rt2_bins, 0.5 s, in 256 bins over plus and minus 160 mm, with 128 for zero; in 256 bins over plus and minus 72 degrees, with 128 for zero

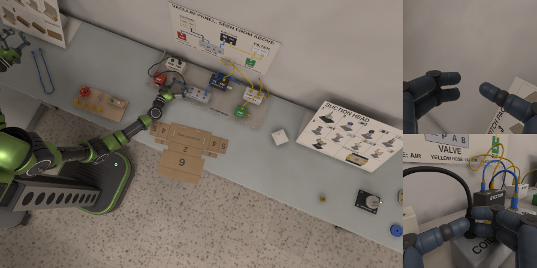R 689 -507 62, 77 -64 5, -64 -77 7, 3, tips 0 -9 126, 12 10 130, -12 11 131. L 532 251 324, 84 -16 51, 46 -29 -84, 23, tips 0 20 130, 12 -20 131, -12 -19 131. Base. Camera 170 -807 1438, 21 8 -97, 38 -92 0

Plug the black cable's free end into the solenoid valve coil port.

0 130 128 135 128 128 128 255 128 119 134 128 136 132 128 136 132 129 127 128 128 128 128 209 128 128 128 128 128 128 128 128 128 128 128 128
